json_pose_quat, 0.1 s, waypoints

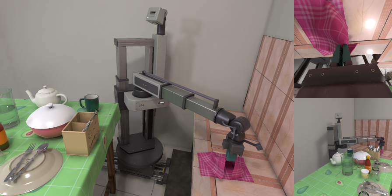R 754 213 124, 1 -1 -100, 88 -48 1, 6. Base. Camera 1224 -410 729, -85 32 -41, 35 94 3
{"arm": {"position": [0.754, 0.213, 0.124], "rotation": [0.007, 0.860, 0.510, 0.001], "gripper": 0.006}, "base": [0.000, 0.000, 0.000]}

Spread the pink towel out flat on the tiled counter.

{"arm": {"position": [0.735, 0.221, 0.124], "rotation": [0.005, 0.860, 0.511, 0.001]}, "base": [0.000, 0.000, -0.001]}
